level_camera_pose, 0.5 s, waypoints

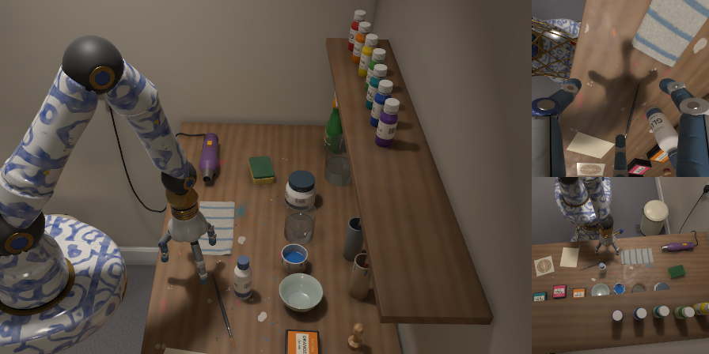R -132 1019 866, 8 100 -4, 99 -8 -9, 123, tips 0 -70 149, 60 35 148, -60 35 149. Camera 1865, 3 66 75, 100 -4 0
R467755466508600496599492491123t500500500i500500500m500500500

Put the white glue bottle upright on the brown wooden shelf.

R467755466509600496599491490142t500490498i510505499m490506498
